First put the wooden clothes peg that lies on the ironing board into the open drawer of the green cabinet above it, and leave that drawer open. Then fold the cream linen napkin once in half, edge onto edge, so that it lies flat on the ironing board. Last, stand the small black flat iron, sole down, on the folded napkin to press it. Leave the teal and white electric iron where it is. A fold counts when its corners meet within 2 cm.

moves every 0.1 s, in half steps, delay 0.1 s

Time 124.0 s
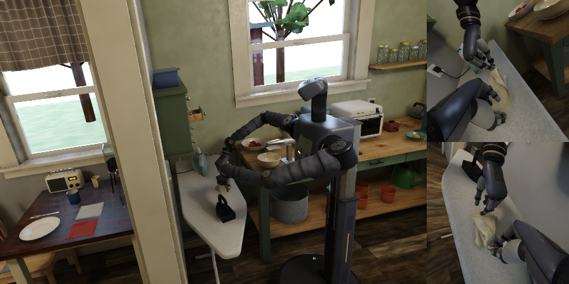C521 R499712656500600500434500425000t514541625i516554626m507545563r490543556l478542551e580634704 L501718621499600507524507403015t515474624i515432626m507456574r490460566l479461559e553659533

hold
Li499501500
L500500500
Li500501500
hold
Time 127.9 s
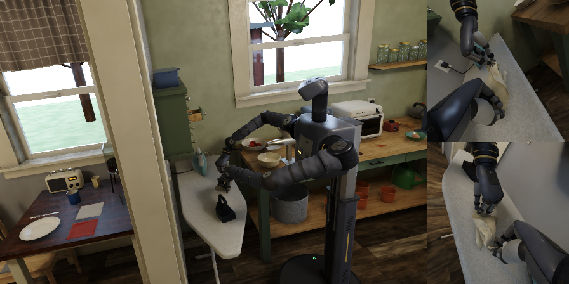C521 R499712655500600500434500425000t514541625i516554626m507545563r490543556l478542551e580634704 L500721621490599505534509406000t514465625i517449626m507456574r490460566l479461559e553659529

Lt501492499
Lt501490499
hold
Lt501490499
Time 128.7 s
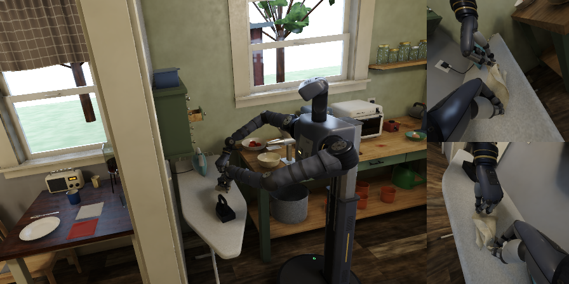C521 R499712655500600500434500425000t514541625i516554626m507545563r490543556l478542551e580634704 L501721621490599506534509406000t513461626i517451625m507456573r490460565l479461559e553659529

Lt503484495m500500497r500500497l501499498
Lm500500497r500500497l500500498
Lm500500497r500500497l500500498
Lm500500497r500500497l500500498
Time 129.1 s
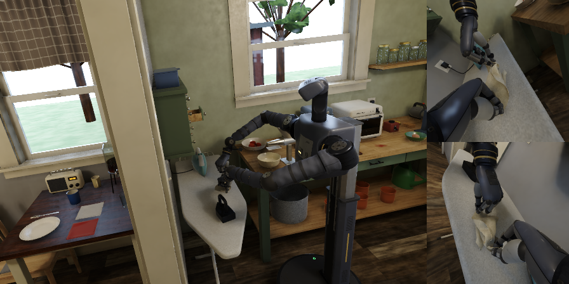C521 R499712656500600500434500425000t514541625i516554626m507545563r490543556l478542551e580634704 L501721621490599506534509406000t512460626i517451625m507456569r490460561l479460555e553660529

R497502501 L499512497t504487496i502509496m500500498r500500499
L500512496t503499499i500497500m500500502r500500502l500500502
L499512493t503512499i498482502m499500506r500499505l500501504
L500510491t502517499i497481500m499500507l500501503
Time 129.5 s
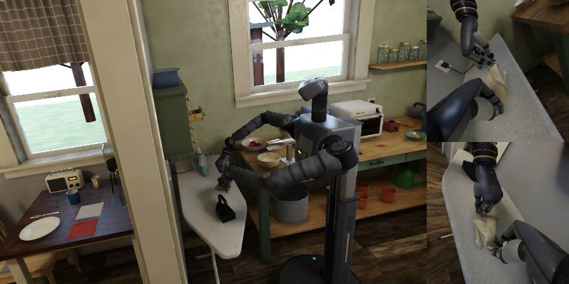C521 R499712656500600500434500425000t514541625i516554626m507545563r490543556l478542551e580634704 L501722621490599506534509406000t513459625i517448625m507456568r490460561l479460555e553660529

L502510490t502519500i498485500r500499503
L502508490t501519500m500500502r500500502l500500502
L503506488t502517501
L503506488t502516501r500500502
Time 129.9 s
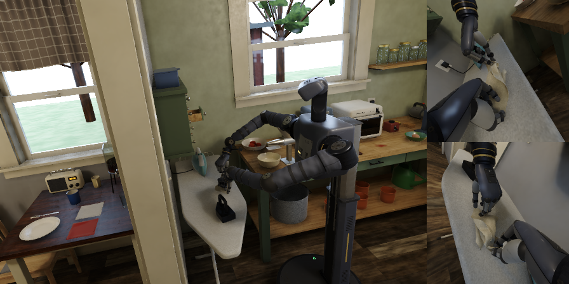C521 R499712656500600500434500425000t514541625i516554626m507545563r490543556l478542551e580634704 L501722620490599506534509406013t515472622i515432625m506456574r490459565l478461558e552660527

L502506490t501513501l500500501
Lt501510502
L500508496t500507502i500502500
Lt500497501i501506499m500500499r500500499l501500499
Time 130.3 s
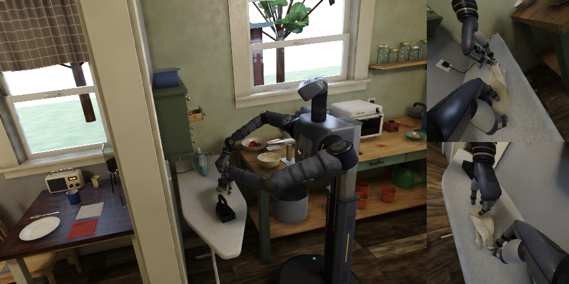C521 R499712656500600500434500425000t514541625i516554626m507545563r490543556l478542551e580634704 L501721619490599506534509406021t516479623i515431625m506456574r490459566l478461559e552660526

L500510496497500497500t500491500i501510498m500500497r500500497l501500497
L497512497492498494500t500490499i501509498
L498512499492496494500t500491499i501506498m500500497r499500497
Lt499501501i499491502m500500502r499500502l500500502
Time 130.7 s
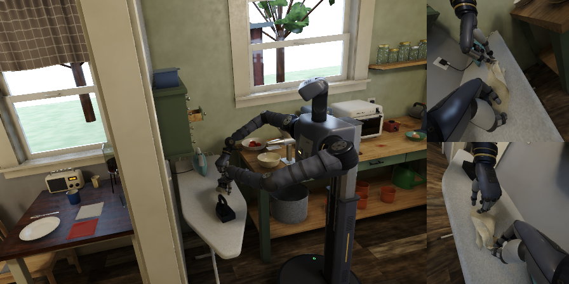C521 R499712655500600500434500425000t514541625i516554626m507545563r490543556l478542551e580634704 L501722618492600502535505406010t516474624i516441624m506456571r491459564l479461557e552659527

Ll500500502
Lt500503501r500500502
Lt500503501m500500502r500500501l500500501
Lt500503501l500500501
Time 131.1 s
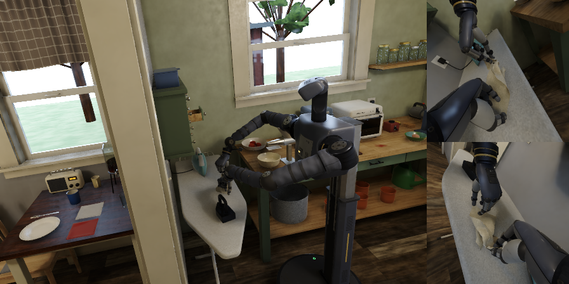C521 R499712656500600500434500425000t514541625i516554626m507545563r490543556l478542551e580634704 L501722618493600501536503407015t515474624i515432626m506456574r490460566l479461559e552658528

Lt500504501
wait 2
Lt500504501
hold
L499512497
hold
Lt501504501
hold
Lt501505500
Lt500496500i500507500
Lt500495500
Lt500496500i500507499
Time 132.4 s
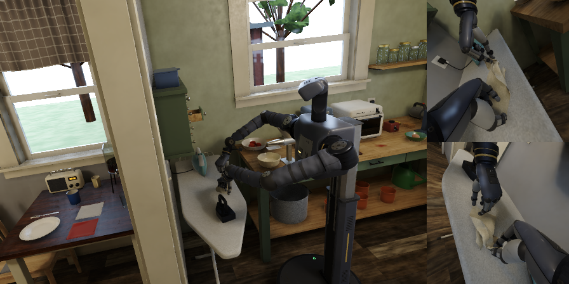C521 R499712656500600500434500425000t514541625i516554626m507545563r490543556l478542551e580634704 L501722618493600501536503407016t515475624i515432626m506456575r490460566l478461559e552658529

Lt500495500i501508500
Lt500495500i501506500
Lt500495500i501506500
L498512499t500493499i501507499
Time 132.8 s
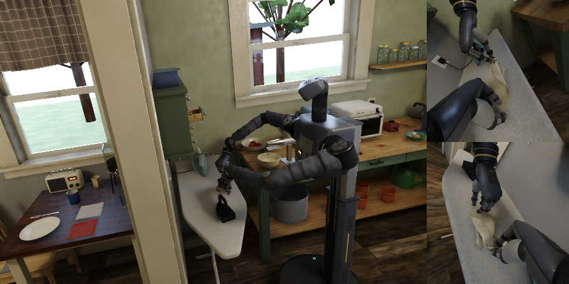C521 R499712655500600500434500425000t514541625i516554626m507545563r490543556l478542551e580634704 L501722618493600501536503407009t515473625i516442626m506456575r490460566l478461559e552658529

Lt500492499
Lt500492499i500505499
Li500504499
Lt500492499
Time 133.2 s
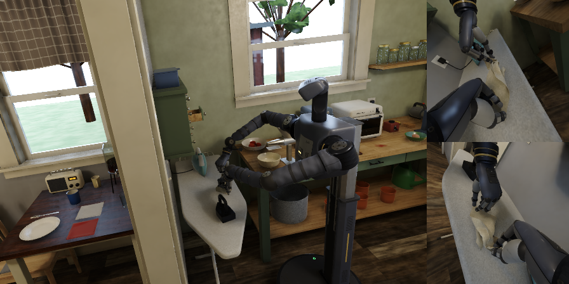C521 R499712655500600500434500425000t514541625i516554626m507545563r490543556l478542551e580634704 L501722618493600501536503407003t515471625i517449625m506456575r490460566l478461559e552658528

Lt500492499
Lt500491499i500501500
Lt500491499i500501500
Lt500491499
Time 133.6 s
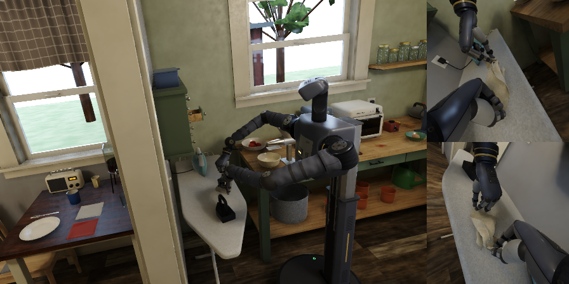C521 R499712656500600500434500425000t514541625i516554626m507545563r490543556l478542551e580634704 L501722618493600501536503407000t514467625i517451625m506456575r490460566l478461559e552658528

Lt500491499
Lt501491499
Lt501490499i500501500
Lt501489499
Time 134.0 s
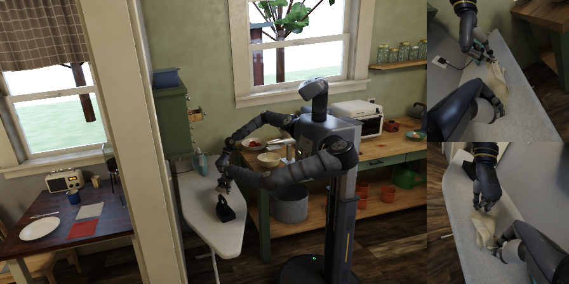C521 R499712656500600500434500425000t514541625i516554626m507545563r490543556l478542551e580634704 L501721618493600501536503407000t514464626i517451625m506456575r490460566l478461559e552658528

hold
Lt502490496i501505498m500500499
Lt502485495i502511496m500500497r500500497l501500498
Lt502483494i502512495
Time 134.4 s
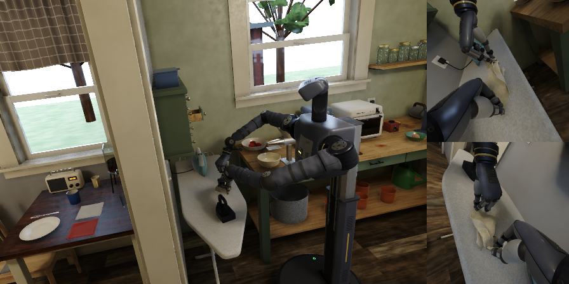C521 R499712656500600500434500425000t514541625i516554626m507545563r490543556l478542551e580634704 L501721618493600501536503407000t514462627i517450625m506456575r490460566l478461559e552658528

Lm500500497r500500497l501499497
Lm500500497r500500497l501499497
Lm500500497r500500497
Lm500500497r500500497l500500498
Lm500500497r500500497l500500498
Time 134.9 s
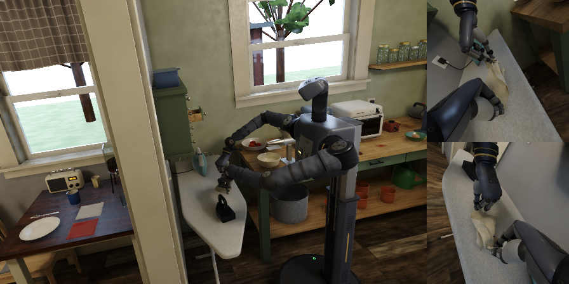C521 R499712656500600500434500425000t514541625i516554626m507545563r490543556l478542551e580634704 L501722618493600501536504407000t513461626i517452625m506456569r490460561l479460555e552658528

Lm500500497l500500498
Lm500500497r500499497l500499498
Lm500500497l500499498
Lm500500497r500499498
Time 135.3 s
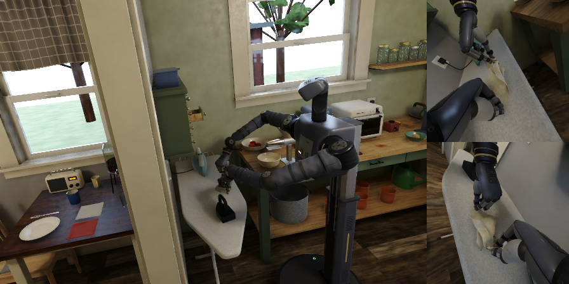C521 R499712656500600500434500425000t514541625i516554626m507545563r490543556l478542551e580634704 L501722618493600501536504407000t513461626i517452625m506456566r490459558l478459552e552658528

Lm500499498r500499499l500499499
Lr500499499l500499499
Lm500499499r500499499
Lr500499499
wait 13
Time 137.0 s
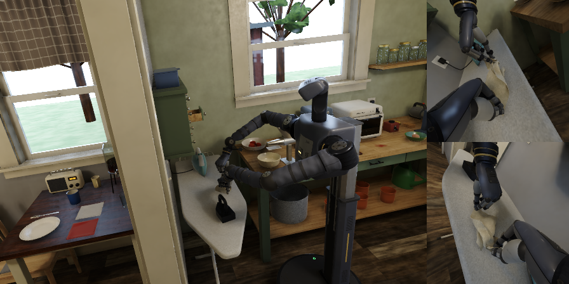C521 R499712656500600500434500425000t514541625i516554626m507545563r490543556l478542551e580634704 L501722618493600501536504407000t513461626i517452625m506455562r490457556l478458551e552658528

hold
hold
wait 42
L498500499
L498488499
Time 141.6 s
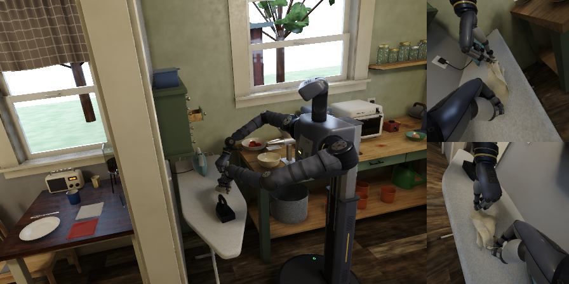C521 R499712656500600500434500425000t514541625i516554626m507545563r490543556l478542551e580634704 L501722618493600501536504407000t513461626i517452625m506455562r490457556l478458551e552658528

L498476499
L502468496
L502470495
L502476496
